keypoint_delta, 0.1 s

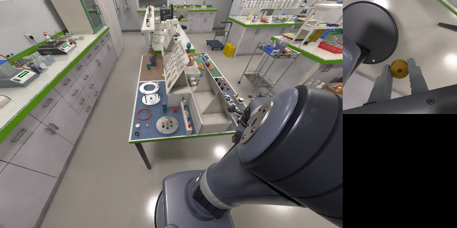R 312 495 276, 0 100 0, 57 0 82, 26. Base. Head -6 49. Camera 751, 0 75 66, 100 0 0

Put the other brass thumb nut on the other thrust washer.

R500500501505500506495500492 B500564501
